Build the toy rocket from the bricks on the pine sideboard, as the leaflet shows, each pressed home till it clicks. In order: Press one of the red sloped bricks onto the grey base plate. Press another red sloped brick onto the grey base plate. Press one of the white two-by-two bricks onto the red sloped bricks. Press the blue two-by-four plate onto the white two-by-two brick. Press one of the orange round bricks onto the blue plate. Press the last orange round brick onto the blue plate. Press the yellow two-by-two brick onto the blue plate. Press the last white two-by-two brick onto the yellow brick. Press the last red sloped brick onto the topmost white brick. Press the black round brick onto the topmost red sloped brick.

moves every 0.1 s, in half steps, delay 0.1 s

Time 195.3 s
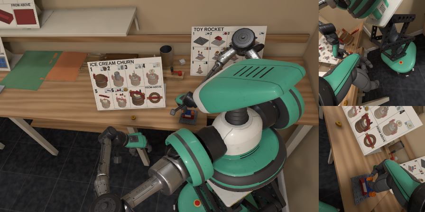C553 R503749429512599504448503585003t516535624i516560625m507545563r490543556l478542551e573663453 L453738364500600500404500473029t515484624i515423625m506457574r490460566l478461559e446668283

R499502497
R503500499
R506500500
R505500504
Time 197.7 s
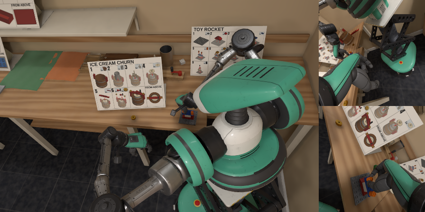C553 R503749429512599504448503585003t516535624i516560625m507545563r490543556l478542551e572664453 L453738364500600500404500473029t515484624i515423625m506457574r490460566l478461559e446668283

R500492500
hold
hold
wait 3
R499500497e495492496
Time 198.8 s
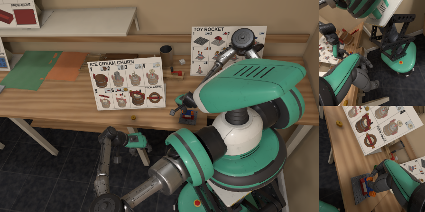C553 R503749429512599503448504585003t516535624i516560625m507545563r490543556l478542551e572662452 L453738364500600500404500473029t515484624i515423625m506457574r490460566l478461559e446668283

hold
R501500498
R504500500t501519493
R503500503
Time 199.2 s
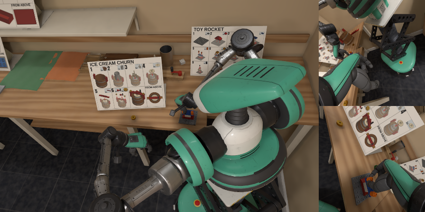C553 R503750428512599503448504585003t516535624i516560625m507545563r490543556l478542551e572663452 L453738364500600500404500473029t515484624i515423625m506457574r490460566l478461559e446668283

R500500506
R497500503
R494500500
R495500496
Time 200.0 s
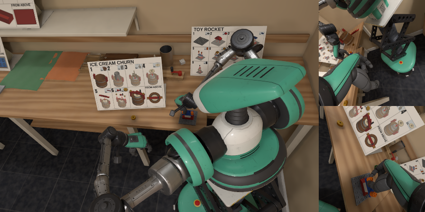C553 R503750428512599503448504585003t515535624i516560625m507545563r490543556l478542551e571663452 L453738364500600500404500473029t515484624i515423625m506457574r490460566l478461559e446668283

R499502502
R497504501
R499506502
hold
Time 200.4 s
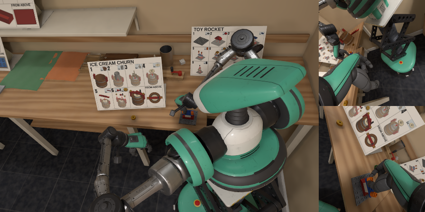C553 R503750429512599503448504585003t514535624i516560625m507545563r490543556l478542551e572664452 L453738364500600500404500473029t515484624i515423625m506457574r490460566l478461559e446668283

hold
R500500500t504519493
R500498500
hold
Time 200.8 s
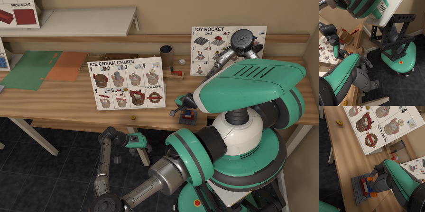C553 R503750429512599503448504585003t515535624i516560625m507545563r490543556l478542551e572664453 L453738364500600500404500473029t515484624i515423625m506457574r490460566l478461559e446668283

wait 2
Rt501510497i502490497
R500498500t499500500i500499500
Rt500499500i500501500
Rt500499500i499501500
Rt501498500i500502500
Ri500502500
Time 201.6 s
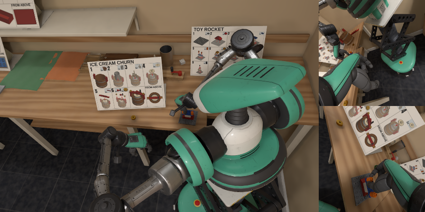C553 R503750429512599503448504585007t515532625i515562626m507545563r490543556l478542551e572664453 L453738364500600500404500473029t515484624i515423625m506457574r490460566l478461559e446668283

Rt500495500i500504500m500498503r500498504l501498502
Ri500503500m500499503l500499503
Rm499499507r500498507l501498505
Rt500499500m499500505l500499504
Rr500500504
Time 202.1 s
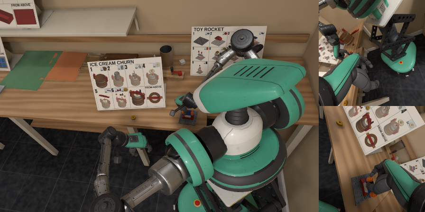C553 R503750429512599503448504585012t515528625i515566626m507544567r490541560l478540554e572664453 L453738364500600500404500473029t515484624i515423625m506457574r490460566l478461559e446668283

Rm500500502r500500502l500500502
R502488501499500502500m500500502r500500502
R504468501500500506500m500500502l501500502
R508462497498502510500m500500502r500500501
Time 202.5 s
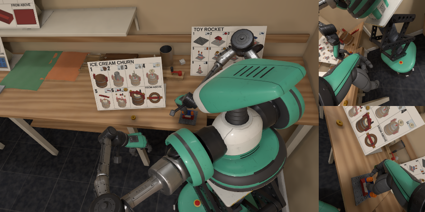C553 R503749429512599503448504585012t515528625i516566626m506543571r490541565l478540558e572664453 L453738364500600500404500473029t515484624i515423625m506457574r490460566l478461559e446668283

R513474490497502514500m500500502e528484505
R513488484497500514500m500500502
R513496484498500512500
R508502484497500507500
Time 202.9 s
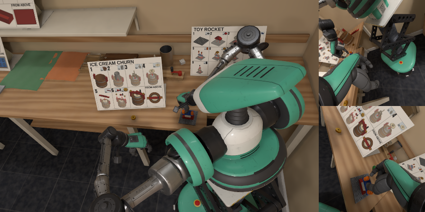C553 R504744427503600501448500585012t515528625i516566626m506543573r490541566l479540559e578661453 L453738364500600500404500473029t515484624i515423625m506457574r490460566l478461559e446668283

R505508493
R501510498
R500510500
R501508498
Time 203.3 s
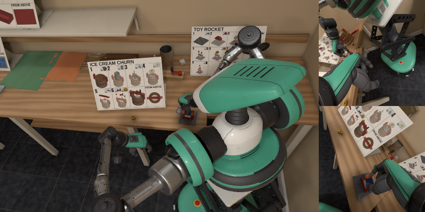C553 R505745425500600500448500585012t515528625i516566626m506543574r490541566l479540559e578662454 L453738364500600500404500473029t515484624i515423625m506457574r490460566l478461559e446668283

R501510498
Ri499500500
Ri499500500
R502506501
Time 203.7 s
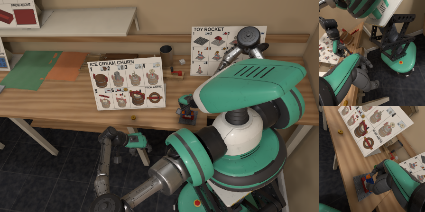C553 R505746425499600501448499585012t515528625i515565625m506543574r490541566l479540559e578662454 L453738364500600500404500473029t515484624i515423625m506457574r490460566l478461559e446668283

R502502501
R503498499
R503490499i500501500
R502488501
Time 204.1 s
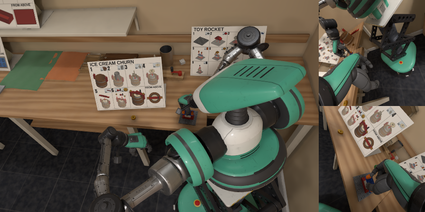C553 R505746425500600500448500585012t515528625i515565625m506543574r490541566l479540559e578662454 L453738364500600500404500473029t515484624i515423625m506457574r490460566l478461559e446668283

R500490500
hold
hold
hold
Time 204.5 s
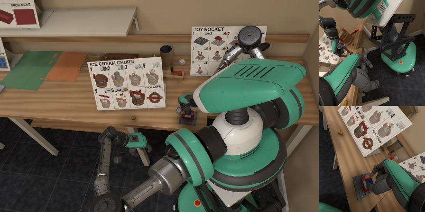C553 R505744425500600500448500585012t515528625i515566625m506543574r490541566l479540559e579662454 L453738364500600500404500473029t515484624i515423625m506457574r490460566l478461559e446668283

hold
R498474510t500495500i500506500
R497448525499498502500t500489500i500511500e537474499
R492436555499492502500i500510500e561472502
R486442585499488502500e575482506
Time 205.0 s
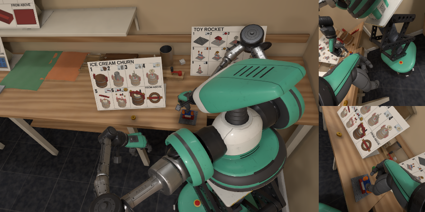C553 R505739427500600500448500585020t515523625i515571625m506543574r490541566l479540559e582659454 L453738364500600500404500473029t515484624i515423625m506457574r490460566l478461559e446668283

R483452605497486503500e573496505
R481460610496484505500e565504504
R481462610498482506500
R481462609498480506500
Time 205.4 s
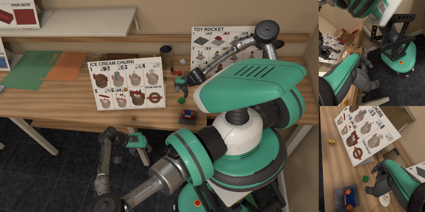C553 R501729446498600498440500580029t515517625i515577625m506543574r490541566l479540559e596658455 L453738364500600500404500473029t515484624i515423625m506457574r490460566l478461559e446668283

R481462609498480506500
R482462613496478505500e516510502
R482464613496478505500
R481464615498480506500
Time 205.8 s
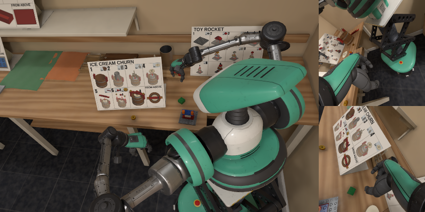C553 R497721469495600495429500570029t515517625i515577625m506543574r490541566l479540559e602660456 L453738364500600500404500473029t515484624i515423625m506457574r490460566l478461559e446668283

R480468612499480504500
R477464614497480503500
R477466614497482503500
R478470612499484504500
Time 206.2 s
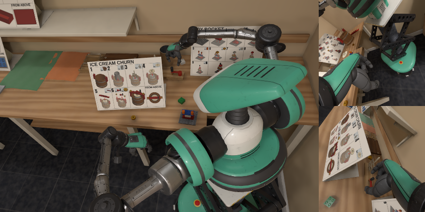C553 R493714492494599491419500559029t515517625i515577625m506543574r490541566l479540559e597665457 L453738364500600500404500473029t515484624i515423625m506457574r490460566l478461559e446668283

R481484600499486504500
R483500582499488502500
R491518550
R495528524502496501500
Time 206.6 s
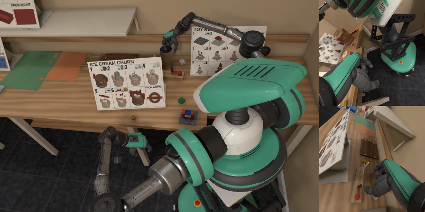C553 R489711512493599488414500550029t515517625i515577625m506543574r490541566l479540559e581671457 L453738364500600500404500473029t515484624i515423625m506457574r490460566l478461559e446668283

R500522506
hold
hold
hold
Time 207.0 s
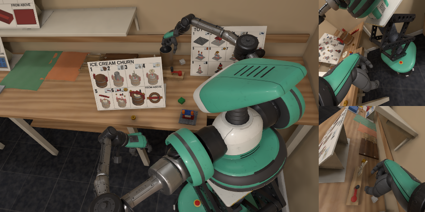C553 R489715515493599488413499549029t515517625i515577625m506543574r490541566l479540559e578674456 L453738364500600500404500473029t515484624i515423625m506457574r490460566l478461559e446668283

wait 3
R502500501
R504500501 B500500501
R506500500 B501501502
R509498499 B502502502
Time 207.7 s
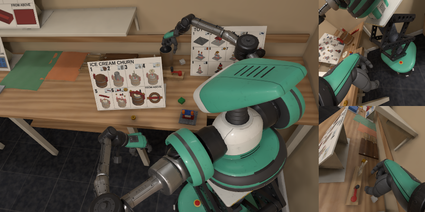C553 R489715515493599488413499549029t515517625i515577625m506543574r490541566l479540559e578674456 L453738364500600500404500473029t515484624i515423625m506457574r490460566l478461559e446668283

R513498501e516492504 B503503502
R514500501500502500500 B503504502
R518500503 B503505503
R523498502 B503505504
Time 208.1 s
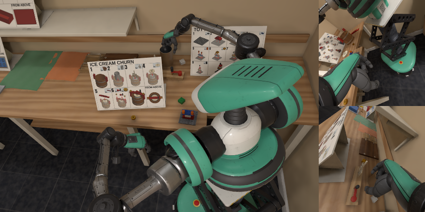C553 R489715515493599488413499549029t515517625i515577625m506543574r490541566l479540559e579673458 L451738364500600500404500472029t515484624i515423625m506457574r490460566l478461559e445668283

R525498501500502500500 B504505505
R529498503 B505506505
R531500503498502499500 B506507505
R533500504498502499500 B506508505
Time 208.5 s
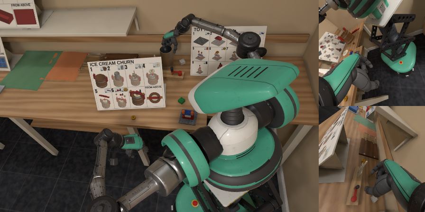C553 R489715515493599489413499549029t515517625i515577625m506543574r490541566l479540559e580673459 L449738362500600500404500471029t515484624i515423625m506457574r490460566l478461559e443668282

R535500503500502500500 B506509506
R538498502500502500500 B507509507
R542498501500504500500 B507509507
R543500504e543492500 B508510508
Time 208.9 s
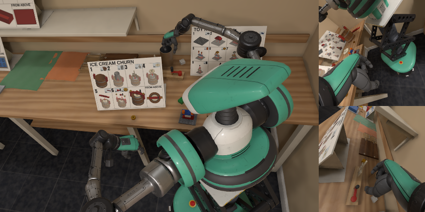C553 R489715515493599488413499549029t515517625i515577625m506543574r490541566l479540559e582673461 L444738361500600500405500470029t515484624i515423625m506457574r490460566l478461559e440668280

R547502505 B508511508
R546498503500502500500 B509511508
R550500504500504500500 B509512508
R552498503500504500500 B509512509
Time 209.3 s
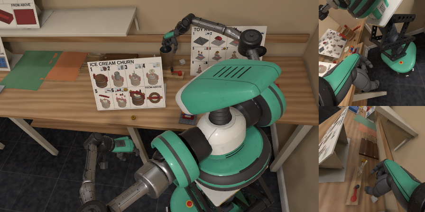C553 R489715515493599488413499549029t515517625i515577625m506543574r490541566l479540559e583672462 L438738359500600500405500467029t515484624i515423625m506457574r490460566l478461559e436668278

R554498504498504499500 B509513510
R554498504498504499500 B510513510
R556500505500504500500 B510513510
R556502505500504500500 B510513510
